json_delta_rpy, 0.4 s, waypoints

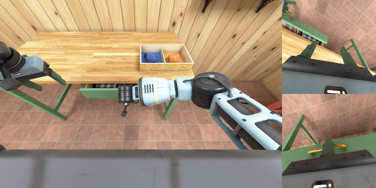R 520 67 709, 39 0 -92, 0 100 0, 0. L 453 367 955, 21 1 -98, -30 95 -5, 80. Base. Head 0 55. Camera 204 0 1245, 57 0 -82, 0 -100 0

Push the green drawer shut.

{"right": {"position": {"x": 18.1, "y": -0.1, "z": 0.0}, "rotation": {"roll": 0.5, "pitch": -1.6, "yaw": 0.0}}, "left": {"position": {"x": 0.1, "y": 0.1, "z": -0.1}}, "base": {"forward": 0.0, "left": 0.1, "turn_left": 0.0}}
